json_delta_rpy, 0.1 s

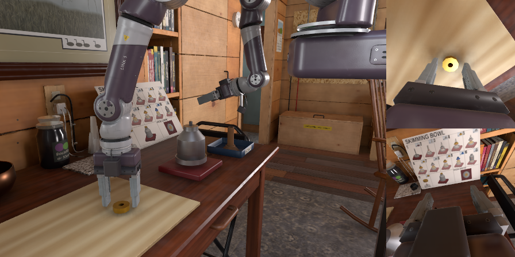R 513 -188 972, 93 0 -37, 0 -100 0, 94. L 452 357 796, 0 0 -100, -89 -46 0, 60. Base. Camera 12 752 1103, 50 -83 -23, -86 -52 -1

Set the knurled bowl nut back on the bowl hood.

{"left": {"position": {"x": -0.1, "y": -0.1, "z": -3.6}}}
